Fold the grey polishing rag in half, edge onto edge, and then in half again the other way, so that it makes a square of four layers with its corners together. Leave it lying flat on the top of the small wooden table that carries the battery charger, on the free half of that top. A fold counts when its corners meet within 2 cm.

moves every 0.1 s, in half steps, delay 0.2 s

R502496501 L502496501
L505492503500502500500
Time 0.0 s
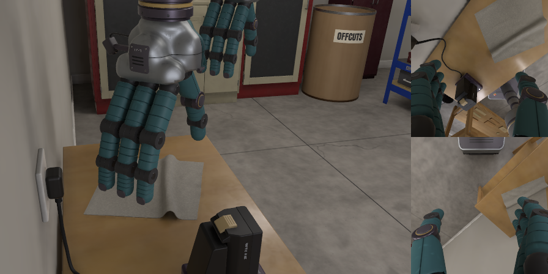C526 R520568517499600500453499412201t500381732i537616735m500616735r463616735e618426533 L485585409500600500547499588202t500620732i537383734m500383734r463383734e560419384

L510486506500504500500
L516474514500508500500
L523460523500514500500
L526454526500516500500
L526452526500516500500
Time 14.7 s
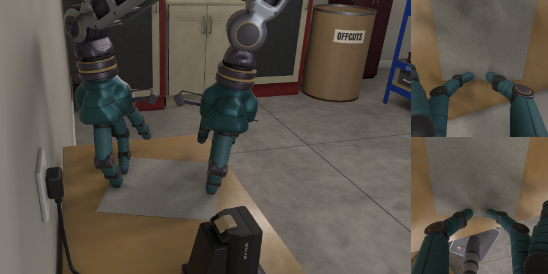C526 R508627459485599499504502600035t500467732i537664707m500531735r463664707e584449462 L452626464514599498492499400035t500533732i537335706m500470734r463335706e524494410

Rt500506499m500495500 Lt500495500m500504500
Rt500507499m500495500 Lt500495500m500504500
Rm500495500 L504508501t500495500
R507510504t500506500m500495500 Lt500495500m500504501
Rt500505500 Lt500495500
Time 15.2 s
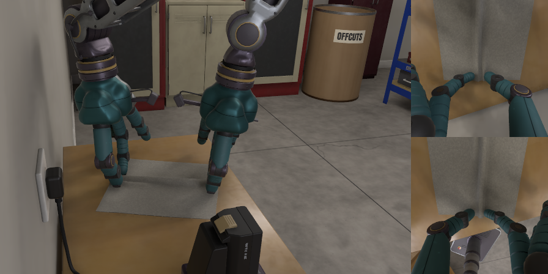C526 R508627459485599498504503600023t500473732i537664707m500524734r463664707e584449463 L451626463514599497493498400025t500528732i537335706m500475734r463335706e524494410

Rt500505500m500496500 Lt500494500m500504501
Rt500505500m500496500 Lt500494500m500505500
Rt500505500m500496500 Lt500494500m500505500
Rt500506500m500496501 Lt500494500m500505500
Rm500496500 Lt500494500m500505500
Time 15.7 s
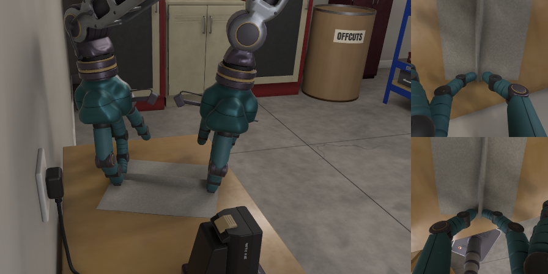C526 R508627458485599497504503600012t500477732i537664707m500518734r463664707e584449464 L451626463514599497493498400014t500522732i537335706m500480734r463335706e524494410

Rt500506499m500495500 Lt500494500m500505500
Rt500506500m500495500 Lt500494499m500505500
Rm500495500 Lt500494499m500505500
Rt500506500m500495500 Lt500494499m500505500
Rt500507499m500494499 Lt500494500m500505500
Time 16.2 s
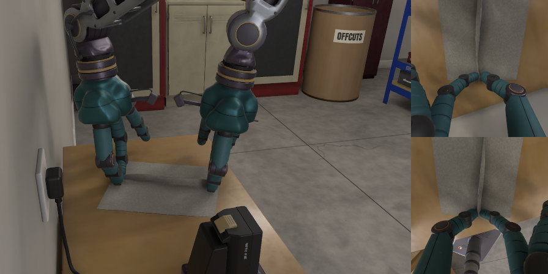C526 R508627458485599497504503600002t500481732i537664707m500512735r463664707e584448464 L451626462514599496493497400001t500517732i537335706m500487735r463335706e524494410

Rm500494499 Lt500498499m500502499
Rt500503499m500497499 Lt500493497i500503502m500509496r500502502
Rt500508497i500497502m500491496r500497502 Lt500489495i500508507m500515493r500508507
Rt500512495i500492506m500485493r500492506 Lt500486495i500510508m500519492r500511510
Rt500515494i500490508m500481491r500490508 Li500510508m500518492r500511509
Ri500490508r500490508 Li500510508r500511508
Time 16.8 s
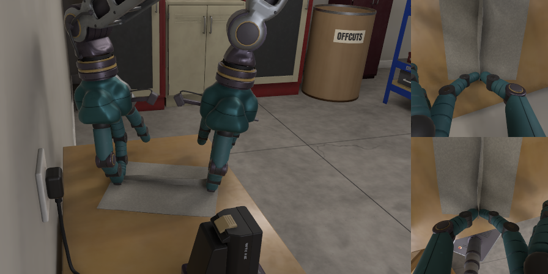C526 R508627458485599497504504600000t500482733i537663708m500510735r463663708e584448464 L451626462514599496493497400000t500517732i537339709m500489735r463338709e524494411

Ri500490507r500490507 Li500510507r500510507
Ri500489507r500489507 Li500511507r500505504
Ri500489507r500489507 Li500511507
Ri500489507r500489507 Li500511506r500498498
Ri500489506r500489506 Li500511506
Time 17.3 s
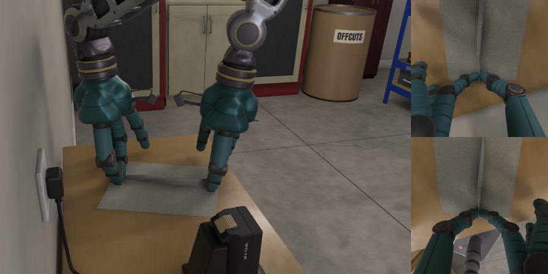C526 R508627458485599497504504600000t500482733i537647720m500510735r463647720e584448465 L451626462514599496493497400000t500516732i537356722m500489735r463360726e524494411

Ri500489506r500489506 Li500509505r500502501
Ri500489506r500489506 Li500508504r500507504
Ri500491504r500491504
Li500504501
Li500503501r500504502
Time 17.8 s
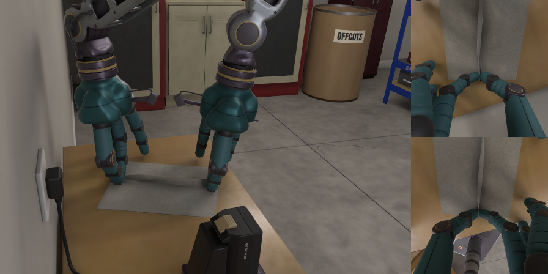C526 R508627458485599497504504600000t500482733i537630730m500510735r463630730e584448465 L451626462514599496493497400000t500516732i537371730m500489735r463361726e524494411

Rr500498501 Lr500504502
hold
Lr500503501
Lr500503501
Lr500504501
Lr500505502
Lr500506502
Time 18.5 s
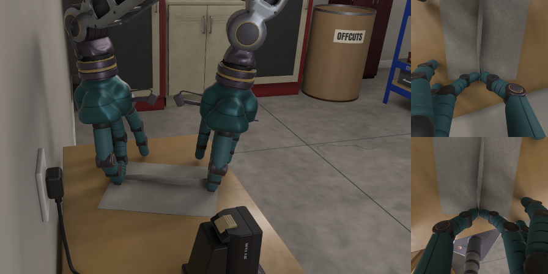C526 R508627458485599497504503600000t500482733i537624732m500510735r463626731e584448464 L451626462514599496493497400000t500516732i537376732m500489735r463369730e524493410

hold
hold
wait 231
R507508509 L507506502
R507502509 L507500504
R507492510 L505490505
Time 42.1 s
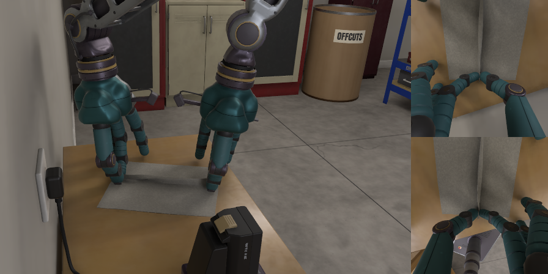C526 R508627458485599497504503600000t500482733i537624732m500510735r463626731e584448464 L451626463514599497493498400000t500516732i537376732m500488735r463375731e524493410

R507480510 L505478505
R504464513501496502500 L506460507500498500500
R503450518t500511496i500500501m500486494r500499501 L505448511500494500500t500489496m500517493
R504444530500494500500t500510496m500488495e512472536 L505442519500492500500t500490496m500515494
R503442541501492498500t500511496m500486494e513472546 L503440524500492500500t500491496m500514494
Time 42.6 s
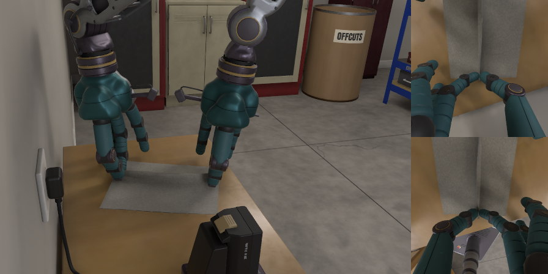C526 R508624461485599498503502600000t500482733i537624732m500510735r463625732e586445465 L451623464514599497493498400000t500515732i537376732m500488735r463376732e524490410

R502440551499490498500t500512495m500485493e515472554 L502438529500490500500t500490496m500515494
R501438556499488498500t500513495m500483493e518472555 L504438530499488498500t500489496m500517493
R502440560499488498500t500514494m500482491 L503440532499488498500t500488495m500519492
R502444560499488498500 L503442534499488498500t500487495
R502452560499488498500m500482492 L505452534500488500500
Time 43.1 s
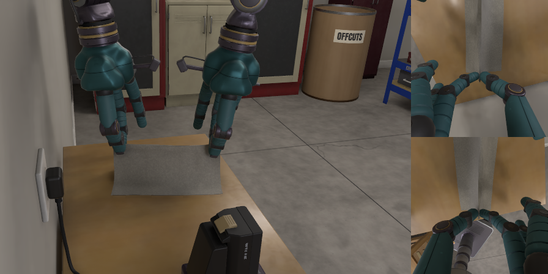C526 R508608471484599497494502600000t500482733i537624733m500510735r463624733e592434476 L452607470514599499502498400000t500515732i537376732m500488735r463376732e526482412

R500456560500488500500 L503458532500488500500
R502464553499490498500 L504464530500490500500
R502472545499490498500 L503470524500490500500
R503480532 L503478518500492500500
R502486520500496500500 L503486512
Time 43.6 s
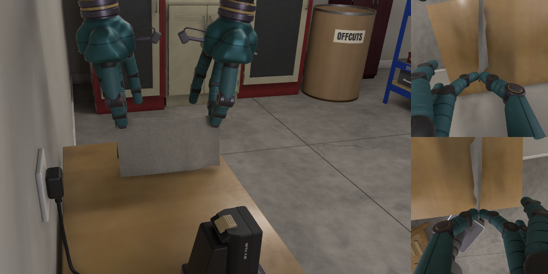C526 R508596487485599495483502599000t500482733i537624733m500510735r463624733e598428490 L452595479514599500513498401000t500515733i537376732m500487736r463376732e528478417

R503492510
Rt500513495m500483493 Lt500491496i500501500m500515494r500501501
Rt500512496m500485494 L504496499t500493497m500511496r500500501
Rt500509497i500499500m500489496 Li500498499r500498500
R504496501t500508497i500501499m500490496r500501499 Li500496499r500497499
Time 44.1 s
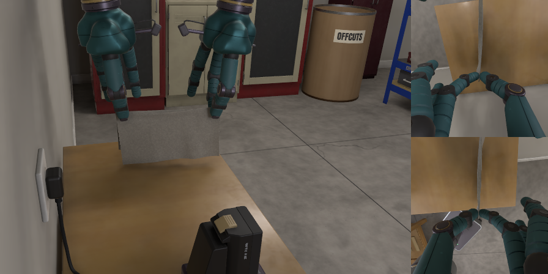C526 R508594492486599495479502598000t500482733i537624733m500510735r463624733e599427494 L452593482514599501517498401000t500515733i537376732m500487736r463376732e529478419

Ri500503498r500503499 L504496501i500496499
Ri500504498r500504498 Li500498499r500498499
Lr500498499
Ri500502499 Li500499499
hold
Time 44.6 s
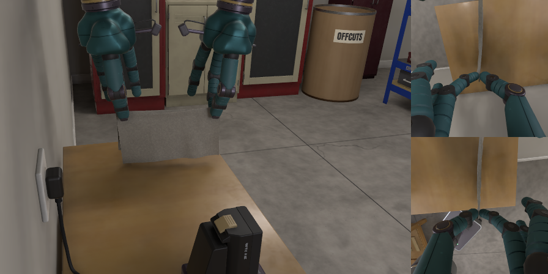C526 R508594492486599495479502598000t500482733i537626731m500510735r463626731e599427494 L452593482515599501517498401000t500515733i537373731m500487736r463373731e529478419

Rr500501500
Ri500501500
hold
hold
hold
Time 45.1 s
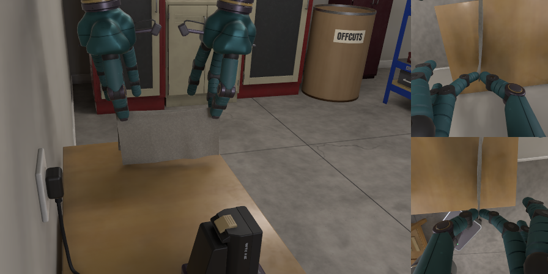C526 R508594492486599495479502598000t500482733i537628730m500510735r463629730e599427494 L452593482515599501517498401000t500515732i537372730m500487736r463372731e529478419

hold
hold
hold
hold
hold
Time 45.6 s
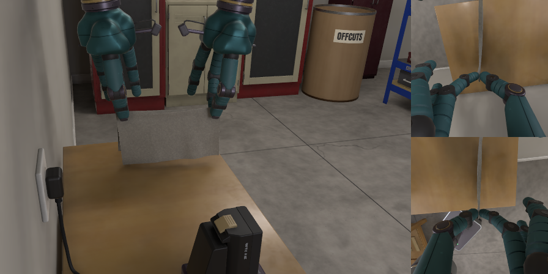C526 R508594492486599495479502598000t500482733i537629730m500510735r463629731e599427494 L452593482515599501517498401000t500515732i537372730m500487736r463372731e529478419

hold
hold
hold
hold
hold
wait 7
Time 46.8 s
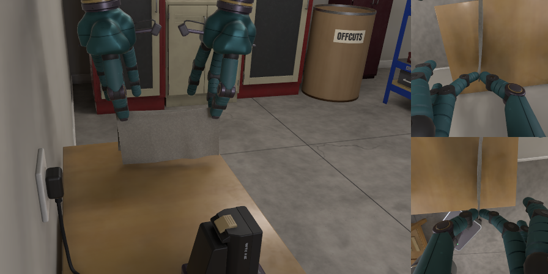C526 R508594492486599495479502598000t500482733i537629730m500510735r463629731e599427494 L452593482515599501517498401000t500515732i537372730m500487736r463372731e529478419

hold
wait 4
R505500496 L505498495
R506502490 L506502490
R505506482 L505506482
R506510478 L506510478
